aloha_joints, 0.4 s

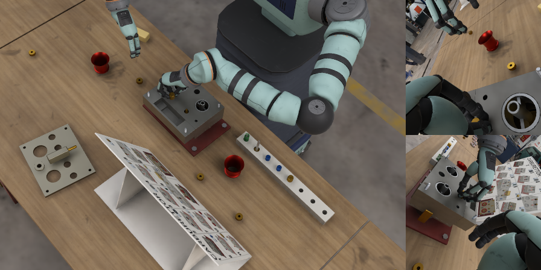R joints 58 67 -38 112 117 -79 5, 475 -173 966, -1 1 -100, 36 93 0, 54, tips 13 6 105, 18 73 105, 3 72 105. L joints 81 47 -71 111 81 -64 49, 474 1 914, 0 0 -100, -58 82 0, 2, tips 17 -31 104, 20 -44 106, 3 -49 105. Torso joints 219. Base. Camera 1048 630 2143, -38 -33 -86, -73 68 6
[1.408, 0.815, -1.233, 1.930, 1.417, -1.125, 0.849, 0.03, 0.017, -0.031, 0.104, 0.020, -0.044, 0.106, 0.003, -0.049, 0.105, 1.010, 1.162, -0.658, 1.947, 2.035, -1.382, 0.083, 0.67, 0.013, 0.006, 0.105, 0.018, 0.073, 0.105, 0.003, 0.072, 0.105, 0.219, 0.000, 0.000, 0.000]

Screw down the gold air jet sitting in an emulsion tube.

[1.408, 0.816, -1.230, 1.911, 1.459, -1.106, 0.762, 0.00, 0.011, -0.047, 0.097, 0.017, -0.035, 0.101, 0.004, -0.042, 0.102, 1.010, 1.160, -0.659, 1.945, 2.035, -1.382, 0.083, 0.67, 0.013, 0.006, 0.105, 0.018, 0.073, 0.105, 0.003, 0.072, 0.105, 0.219, 0.000, 0.000, 0.000]
